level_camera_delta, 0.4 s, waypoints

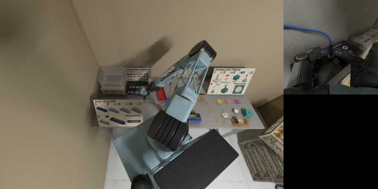R -39 1052 678, -57 80 20, -80 -59 7, 7, tips 0 -16 164, 30 125 157, 0 14 164, -30 123 159. Base. Head -32 57. Camera 1096, 0 84 54, 100 0 0

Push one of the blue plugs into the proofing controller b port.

R501498499500500500493t500505499i500502498m500492497r500500500 B500500500
